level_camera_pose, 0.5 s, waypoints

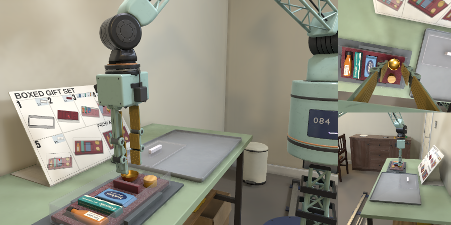R -112 249 664, 3 100 5, 45 -5 89, 53. Base. Camera 328, 0 17 99, 100 1 0
R472562416503600505545495589053 B500500500

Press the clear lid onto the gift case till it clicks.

R477555441500600503492497600026
